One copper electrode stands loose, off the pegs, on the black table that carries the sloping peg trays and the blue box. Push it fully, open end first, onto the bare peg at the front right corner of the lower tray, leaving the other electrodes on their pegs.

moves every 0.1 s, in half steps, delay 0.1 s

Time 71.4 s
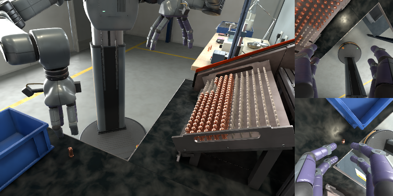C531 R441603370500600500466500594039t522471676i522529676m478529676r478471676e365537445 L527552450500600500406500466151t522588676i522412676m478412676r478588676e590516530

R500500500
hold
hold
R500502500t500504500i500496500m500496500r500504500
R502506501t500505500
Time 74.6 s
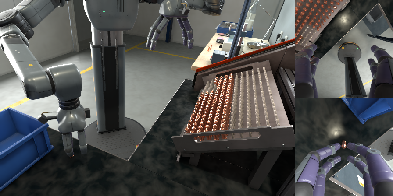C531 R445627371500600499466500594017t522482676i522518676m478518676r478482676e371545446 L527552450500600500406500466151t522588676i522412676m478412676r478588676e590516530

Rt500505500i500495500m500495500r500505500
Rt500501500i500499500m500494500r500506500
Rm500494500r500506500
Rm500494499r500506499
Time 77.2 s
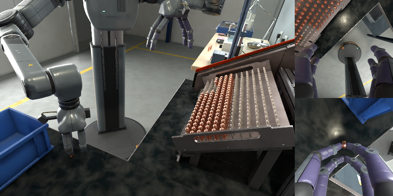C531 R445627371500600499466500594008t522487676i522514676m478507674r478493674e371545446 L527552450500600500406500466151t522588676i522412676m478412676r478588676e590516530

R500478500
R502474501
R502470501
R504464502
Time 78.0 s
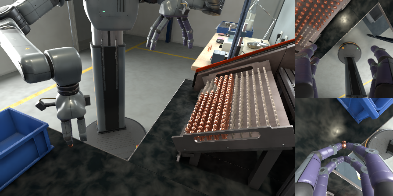C531 R446614372500600499466501594008t522487676i522514676m478507674r478493674e369541444 L527552450500600500406500466151t522588676i522412676m478412676r478588676e590516530

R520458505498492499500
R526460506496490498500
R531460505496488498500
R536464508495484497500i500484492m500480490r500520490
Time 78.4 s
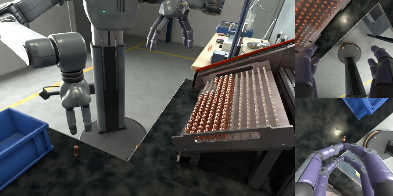C531 R451605372501600497460503592000t522493674i522506673m478507674r478493674e370538443 L527552450500600500406500466151t522588676i522412676m478412676r478588676e590516530

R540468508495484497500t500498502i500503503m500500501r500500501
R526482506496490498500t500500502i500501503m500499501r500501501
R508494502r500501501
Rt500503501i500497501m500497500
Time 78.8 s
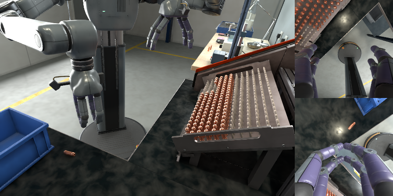C531 R458598374503600494451507587000t522491675i522508675m478508676r478492676e372536442 L527552450500600500406500466151t522588676i522412676m478412676r478588676e590516530

R498500499t500504498i500494497m500492497r500508497
Rt500497501i500501500m500499500r500501500
Rt500484504i500522506m500523506r500477506
Rt500451508i500547507m500543507r500455507
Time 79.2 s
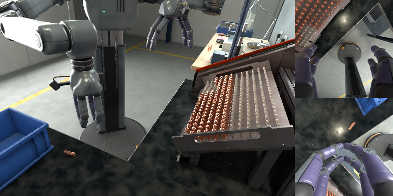C531 R458598374503600494451507587000t522491676i522508676m478508676r478492676e372536442 L527552450500600500406500466151t522588676i522412676m478412676r478588676e590516530

Rt500431501i500566502m500565501r500430501
Rt500441496i500552498m500555497r500448498
Ri500538493m500539494r500463493
Rt500486495i500521494m500522494r500481494
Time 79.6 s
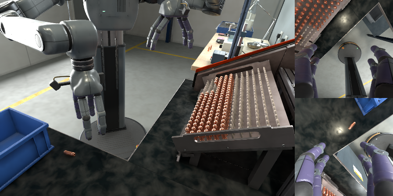C531 R458598374503600494451507587122t522426681i522567682m478565682r478431682e372536442 L527552450500600500406500466151t522588676i522412676m478412676r478588676e590516530

hold
Rm500506498
R500500500500498500500t500506500i500497499m500498499r500502499
R499500502500494500500t500518500i500488500m500488500r500511500
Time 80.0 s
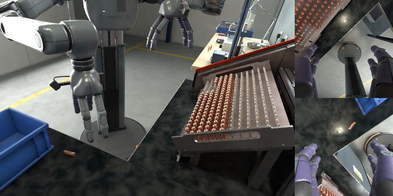C531 R458598374503600494451507587151t522413676i522587676m478587676r478413676e372536442 L527552450500600500406500466151t522588676i522412676m478412676r478588676e590516530

R499500502499488502500t500514500r500511500
R498500499497486501500t500509500i500489500m500489500r500511500
R498498499498484499500t500503500i500489500m500489500r500510500
R497500501500482500500t500503500i500489500m500489500r500511500
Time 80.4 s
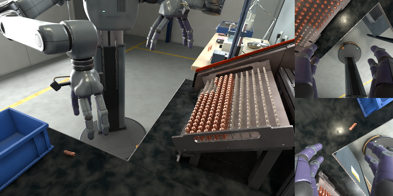C531 R458598374503600493444508583128t522428676i522575676m478574676r478425676e371536442 L527552450500600500406500466151t522588676i522412676m478412676r478588676e590516530

R497500501499480502500t500504500i500489500m500489500r500511500
R496500500497480501500t500506500i500489500m500489500r500511500
R496500500498480499500t500507500i500489500m500489500r500511500
R496500500500478500500t500508500i500489500m500489500r500511500
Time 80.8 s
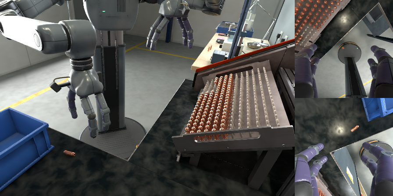C531 R457598374504600492432508573110t522433677i522562676m478561676r478438676e370536442 L527552450500600500406500466151t522588676i522412676m478412676r478588676e590516530

R495498497497476501500t500508500i500489500m500488500r500511500
R493498497497476501500t500508500i500488500m500488500r500511500
R494500499497476501500t500509500i500488500m500488500r500512500
R493500501497474501500t500509500i500488500m500488500r500512500
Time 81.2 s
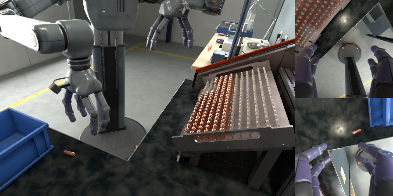C531 R456598373505600492420509560087t522443676i522549676m478548676r478451676e369535442 L527552450500600500406500466151t522588676i522412676m478412676r478588676e590516530

R491500500499474502500t500509500i500488500m500488500r500512500
R492500498499474502500t500511500i500488500m500488500r500512500
R492500498498472499500t500512500i500487500m500487500r500513500
R492500498498470499500t500513500i500489500m500494500r500512500
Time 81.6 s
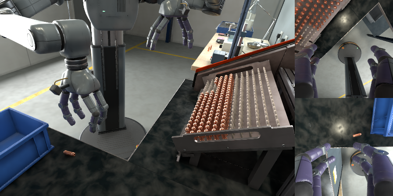C531 R455598373505599491410508542061t522454677i522535676m478534676r478464676e367534443 L527552450500600500406500466151t522588676i522412676m478412676r478588676e590516530

R492500498497472501500t500513500i500494500m500494500r500506500
R492500498497472501500t500513500i500496500m500496500r500504500
R492498498497470501500t500503499i500495499m500494499r500505499
R490498498497470501500t500507497i500488496m500487496r500513496
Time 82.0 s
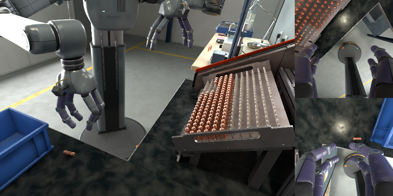C531 R453598372507599491402509520035t522471677i522525676m478525676r478475676e365534444 L527552450500600500406500466151t522588676i522412676m478412676r478588676e590516530

R490500498497470501500t500503500i500500499m500499500r500501500
R492502498497470501500i500503501m500503501
R492504498497468501500t500501501
R490508498499468502500i500503501
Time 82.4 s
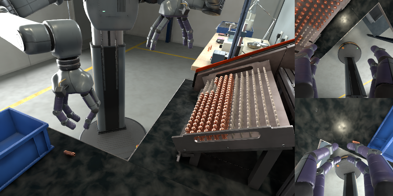C531 R451598372508599491400508496026t522476676i522520675m478520675r478480675e363533444 L527552450500600500406500466151t522588676i522412676m478412676r478588676e590516530

R490512498499470502500m500501500
R489514499498470499500r500499500
R489516499498470499500
R492520498497470501500
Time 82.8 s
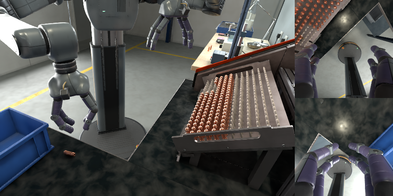C531 R449601371510599492404507472028t522476676i522523676m478523676r478477676e361533445 L527552450500600500406500466151t522588676i522412676m478412676r478588676e590516530

R492522498497470501500
R492522498497472501500
R490522498497472501500
R492524498497472501500
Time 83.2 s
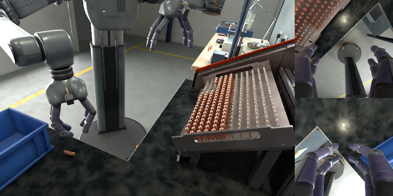C531 R447605371511599492413506450028t522476676i522523676m478523676r478477676e360534446 L527552450500600500406500466151t522588676i522412676m478412676r478588676e590516530

R492526498497472501500
R494526499497472501500
R494526499497472501500
R495526497498474499500
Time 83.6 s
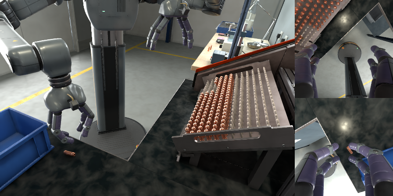C531 R445611371512599493426504432028t522476676i522523676m478523676r478476676e360536447 L527552450500600500406500466151t522588676i522412676m478412676r478588676e590516530

R493526497498476499500
R492526498497476501500
R494524499497476501500
R496522500499478502500
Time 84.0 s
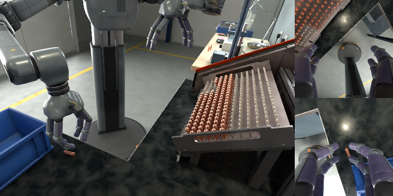C531 R444617370513599494441503419028t522476676i522523676m478523676r478476676e360537447 L527552450500600500406500466151t522588676i522412676m478412676r478588676e590516530

R496520500499478502500
R496518498497480501500
R496516498498482499500
R497512501498482499500
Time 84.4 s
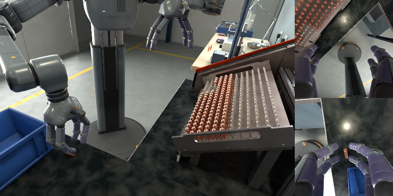C531 R443622370513599495456501410028t522476676i522523676m478523676r478476676e361538447 L527552450500600500406500466151t522588676i522412676m478412676r478588676e590516530

R497510501497482501500
R497508501499484502500
R498506499500488500500
R498502499500494500500
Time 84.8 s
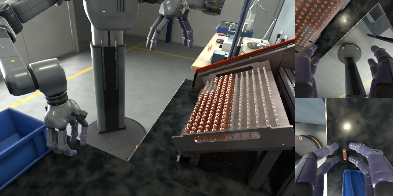C531 R442624370513599496469500405028t522476676i522523676m478523676r478476676e361539447 L527552450500600500406500466151t522588676i522412676m478412676r478588676e590516530

R500500500500498500500
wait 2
Rm500499500r500501500
Rt500503499i500495498m500495498r500506498
Rt500502500i500499500m500499500r500501500
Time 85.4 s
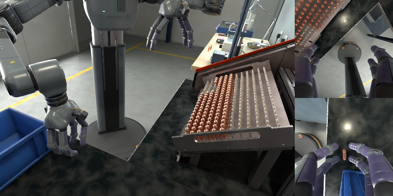C531 R442625370513599496472500404028t522476676i522523676m478523676r478477676e361539447 L527552450500600500406500466151t522588676i522412676m478412676r478588676e590516530

R497502501t500504499i500495498m500495498r500506498
R497504501t500507498i500490497m500490497r500510497
R499506502t500499501i500501501m500501501r500498501
R500506500t500497501
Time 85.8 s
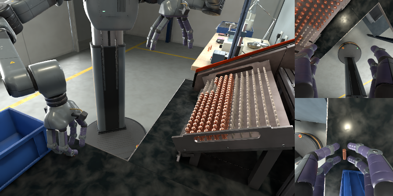C531 R442625370513599496472500404019t522481675i522518674m478518674r478483674e361539447 L527552450500600500406500466151t522588676i522412676m478412676r478588676e590516530

R500506500r500493502
R500508500
R498508499
R497508501
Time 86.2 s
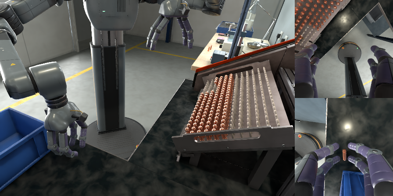C531 R442627370513599496472500404025t522478676i522521676m478521676r478478676e362540447 L527552450500600500406500466151t522588676i522412676m478412676r478588676e590516530

R499510502
R500510500
R498508499
R497508501
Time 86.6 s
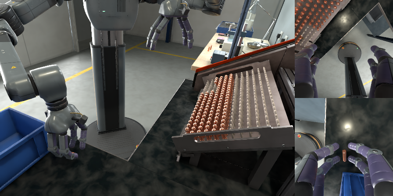C531 R442629370513599496472500404025t522478676i522522676m478522676r478478676e362541448 L527552450500600500406500466151t522588676i522412676m478412676r478588676e590516530

R497508501
R498508499
R500508500
R500508500
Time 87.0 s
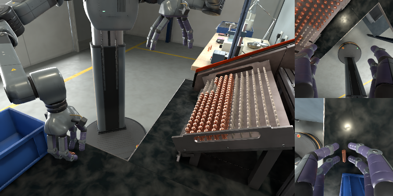C531 R441631370513599496472500404025t522478676i522522676m478522676r478478676e362541448 L527552450500600500406500466151t522588676i522412676m478412676r478588676e590516530

R500508500
R500500500
Rm500501500
R500500500m500501500
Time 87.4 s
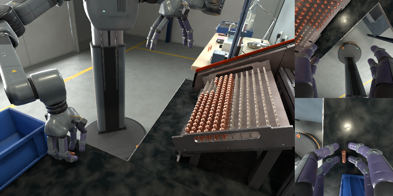C531 R441632370513599496472500404025t522478676i522522676m478521676r478478676e362541448 L527552450500600500406500466151t522588676i522412676m478412676r478588676e590516530

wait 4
R502500501
R502502501
hold
R500504500
hold
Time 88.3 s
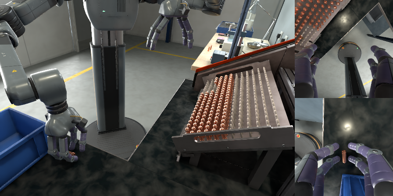C531 R441632370513599496472500404025t522478676i522522676m478522676r478478676e362541448 L527552450500600500406500466151t522588676i522412676m478412676r478588676e590516530

R500502500t500502500i500497500m500498500r500502500
Rt500505500i500495500m500496500r500504500
Ri500495500
Rt500504500i500495500m500496500r500504500
Rt500504500i500495500m500496500r500504500
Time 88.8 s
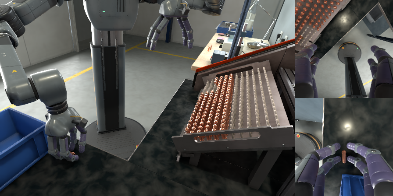C531 R441632370513599496472500404016t522482676i522517676m478519676r478481676e362541448 L527552450500600500406500466151t522588676i522412676m478412676r478588676e590516530

Rt500504500i500495500m500496500r500504500
Rt500504500i500495500m500496500r500504500
Rt500504500i500495500m500496500r500504500
Rt500504500i500495500m500496500r500504500
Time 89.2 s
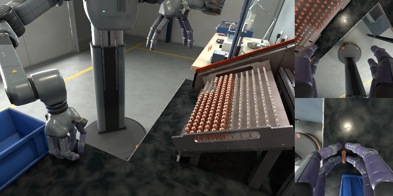C531 R441632370513599496472500404006t522487676i522512676m478515676r478485676e362541448 L527552450500600500406500466151t522588676i522412676m478412676r478588676e590516530

Rt500504500i500494500m500501500r500499500
Rt500504500
Rt500502500i500499500m500499500r500501500
Rt500502498i500495497m500494498r500506498
Rt500502498
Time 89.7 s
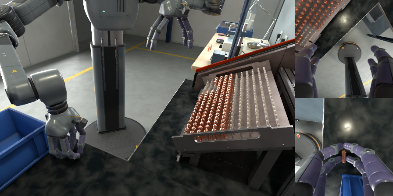C531 R441632370513599496472500404000t522491676i522508676m478515676r478486676e362541448 L527552450500600500406500466151t522588676i522412676m478412676r478588676e590516530

hold
Rm500495499r500505499
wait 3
R500500500
R500498500
R500494500
R500492500m500495498
R500492500
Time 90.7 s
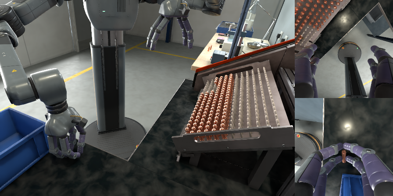C531 R441631370513599496472500404000t522491675i522507675m478514676r478487676e362541448 L527552450500600500406500466151t522588676i522412676m478412676r478588676e590516530

Rt500502499i500497498
R500496500
hold
Ri500497499
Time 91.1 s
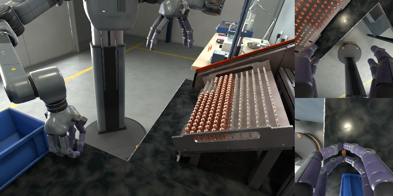C531 R441630370513599496472500404000t522491675i522507675m478510674r478490675e362541448 L527552450500600500406500466151t522588676i522412676m478412676r478588676e590516530

hold
R500500500
Rt500501500
R500498500499500502500t500497500i500502499m500503500r500496500
R500494500500500504500t500489501i500511501m500510502r500489501
R502488501502498505500t500485501i500517501m500515502r500485502
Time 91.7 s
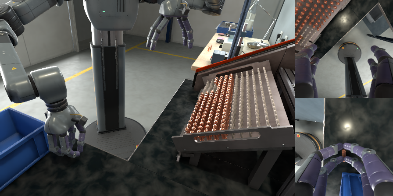C531 R441630370512599496472499404000t522489675i522508675m478511674r478490675e362541448 L527552450500600500406500466151t522588676i522412676m478412676r478588676e590516530

R503482499503498508500i500516501r500487501
R503482499502498510500
R503484499502498510500
R500488500
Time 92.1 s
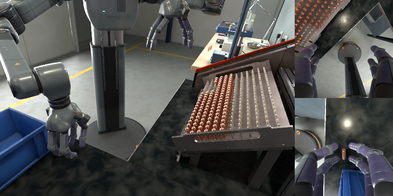C531 R441626370506600498473499404030t522475676i522524676m478524676r478476676e364539446 L527552450500600500406500466151t522588676i522412676m478412676r478588676e590516530

R500492500503500504500
R499496502501500503500
R502498501
hold
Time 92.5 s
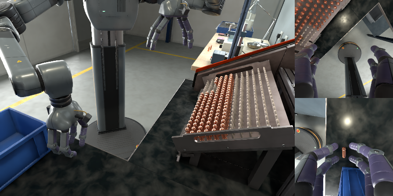C531 R441625370504600499473500404031t522475676i522525676m478525676r478475676e366538445 L527552450500600500406500466151t522588676i522412676m478412676r478588676e590516530

hold
Rt500497501i500503501m500504501r500497501
Rt500482504i500518504m500518504r500482504
Rt500463505i500539505m500540505r500461505
Rt500450501i500549501m500554500r500451501
Rt500455496i500547496m500545496r500453496
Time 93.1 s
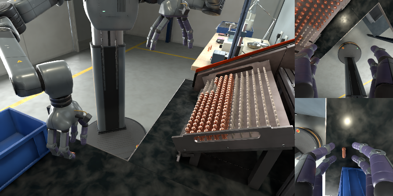C531 R442625370504600498473499404064t522458680i522541680m478541680r478459680e366538445 L527552450500600500406500466151t522588676i522412676m478412676r478588676e590516530

Rm500528494
Rt500487496
hold
hold
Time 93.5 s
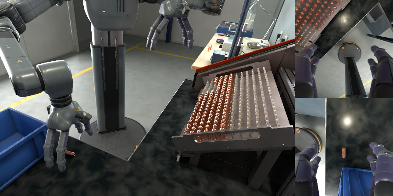C531 R442625370504600498473499404151t522414677i522586677m478586677r478413677e366538445 L527552450500600500406500466151t522588676i522412676m478412676r478588676e590516530

Rt500505501i500497500m500497500r500503500
Rt500517500i500488500m500489500r500512500
Rt500513500m500488500
Rt500509499i500490499m500489499r500510499
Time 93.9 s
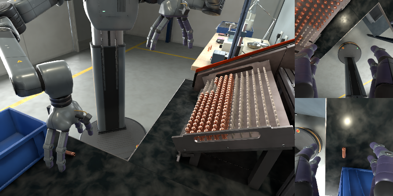C531 R442625370504600498473499404146t522418677i522583677m478583676r478417677e366538445 L527552450500600500406500466151t522588676i522412676m478412676r478588676e590516530

Rt500504499i500490499m500490499r500510499
Rt500504500i500490500m500489500r500511500
Rt500505500i500488500m500488500r500512500
Rt500506500i500488500m500487500r500512500
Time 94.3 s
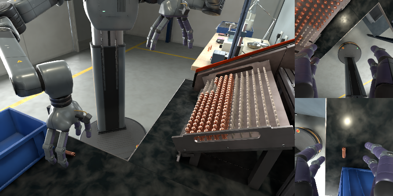C531 R442625370504600498473499404120t522429676i522569676m478568676r478431676e366538445 L527552450500600500406500466151t522588676i522412676m478412676r478588676e590516530

Rt500508500i500489500m500488500r500512500
Rt500508500i500488500m500488500r500512500
Rt500508500i500488500m500488499r500512500
Rt500508500i500488497m500488494r500512495
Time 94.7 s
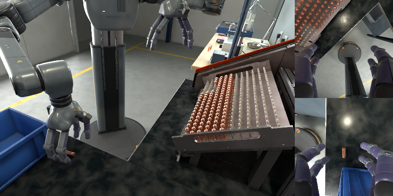C531 R442625370504600498473499404099t522438676i522556676m478554676r478445676e366538445 L527552450500600500406500466151t522588676i522412676m478412676r478588676e590516530

Rt500509500i500488490m500488488r500512489
Rt500510500i500488484m500487482r500513482
Rt500510498i500488483m500489485r500512484
Rt500512491i500489489m500490492r500511491
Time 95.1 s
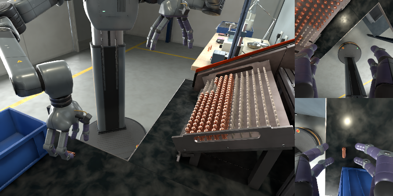C531 R442625370504600498473499404071t522448676i522539667m478537665r478462666e366538445 L527552450500600500406500466151t522588676i522412676m478412676r478588676e590516530

Rt500512485i500490494m500490497r500510496
Rt500512482i500491498m500494499r500506499
Rt500511488i500494500m500495500r500506500
Rt500509494i500496500m500497500r500504500
